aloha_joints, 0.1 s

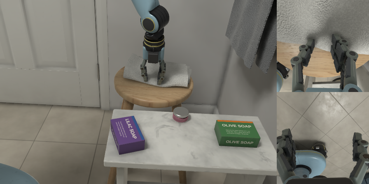R joints 51 0 50 0 -92 0, 628 -243 577, -1 0 -100, 0 -100 0, 104. L joints -44 68 74 74 -36 -61, 96 699 470, -9 14 -99, 74 67 3, 35. Torso joints 259. Camera 645 97 955, -60 58 -56, 68 73 4
[-0.772, 1.183, 1.292, 1.285, -0.624, -1.068, 0.34, 0.887, 0.003, 0.873, 0.004, -1.610, -0.003, 1.00, 0.259]

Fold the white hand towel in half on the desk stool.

[-0.785, 1.181, 1.341, 1.243, -0.629, -0.970, 0.34, 0.888, 0.002, 0.874, 0.003, -1.611, -0.002, 1.00, 0.259]
